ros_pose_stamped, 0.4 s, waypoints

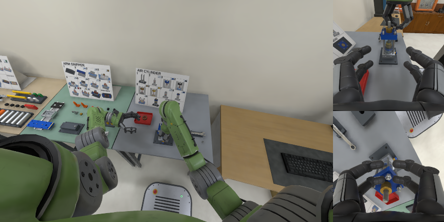R 424 45 150, 0 0 -100, -82 57 0, 15, tips 18 -16 131, 18 15 131, -18 16 131, -18 -15 130. L 461 258 160, 0 -97 -26, -100 0 0, 72, tips 18 44 147, 18 -44 147, -18 -43 147, -18 44 146. Base. Camera 106 13 835, 58 8 -81, 14 -99 0
right_pose: {position: {x: 0.4244, y: 0.0445, z: 0.1499}, orientation: {x: 0.464, y: -0.886, z: -0.001, w: 0.001}}
right_gripper: {position: 0.0149}
right_thumb: {thumb_x: 0.0184, thumb_y: -0.0156, thumb_z: 0.1308}
right_index: {index_x: 0.0184, index_y: 0.0153, index_z: 0.1309}
right_middle: {middle_x: -0.0184, middle_y: 0.0158, middle_z: 0.1306}
right_ring: {ring_x: -0.0184, ring_y: -0.0153, ring_z: 0.1303}
left_pose: {position: {x: 0.4610, y: 0.2585, z: 0.1598}, orientation: {x: 0.560, y: -0.560, z: 0.431, w: 0.431}}
left_gripper: {position: 0.0722}
left_thumb: {thumb_x: 0.0184, thumb_y: 0.0440, thumb_z: 0.1466}
left_index: {index_x: 0.0184, index_y: -0.0442, index_z: 0.1467}
left_middle: {middle_x: -0.0184, middle_y: -0.0434, middle_z: 0.1469}
left_ring: {ring_x: -0.0184, ring_y: 0.0443, ring_z: 0.1464}
base: {forward: 0.0000, left: 0.0000, turn_left: 0.000}

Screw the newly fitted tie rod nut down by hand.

right_pose: {position: {x: 0.4303, y: 0.0426, z: 0.1500}, orientation: {x: 0.608, y: -0.794, z: 0.001, w: -0.001}}
right_gripper: {position: 0.0147}
right_thumb: {thumb_x: 0.0184, thumb_y: -0.0155, thumb_z: 0.1308}
right_index: {index_x: 0.0184, index_y: 0.0154, index_z: 0.1308}
right_middle: {middle_x: -0.0184, middle_y: 0.0164, middle_z: 0.1302}
right_ring: {ring_x: -0.0184, ring_y: -0.0150, ring_z: 0.1303}
left_gripper: {position: 0.0719}
left_thumb: {thumb_x: 0.0184, thumb_y: 0.0439, thumb_z: 0.1466}
left_index: {index_x: 0.0184, index_y: -0.0443, index_z: 0.1467}
left_middle: {middle_x: -0.0184, middle_y: -0.0437, middle_z: 0.1469}
left_ring: {ring_x: -0.0184, ring_y: 0.0439, ring_z: 0.1472}
